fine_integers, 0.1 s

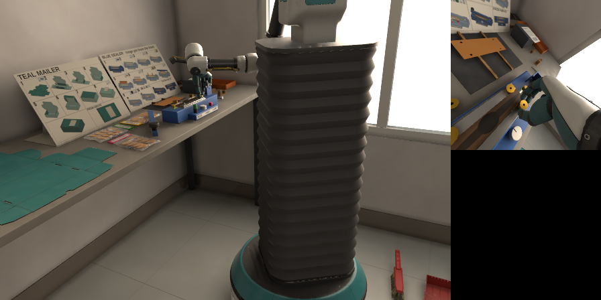R 338 -449 866, 1 0 -100, -29 -96 0, 19, tips 15 30 124, 24 64 125, 6 64 125, -10 40 66, -22 39 59. Base. Camera 397 1229 1277, -9 -92 -38, -99 12 -5
33839,-44911,86573,31066,-4656,89,1915,1501,2992,12425,2359,6404,12503,626,6409,12482,-1022,4033,6550,-2162,3877,5922,0,0,0

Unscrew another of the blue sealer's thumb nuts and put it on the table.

33609,-44999,86491,31331,2452,-61,1338,1601,3892,12225,2259,6104,12403,626,6109,12382,-922,4033,6550,-2146,3846,5931,-3,-1,2
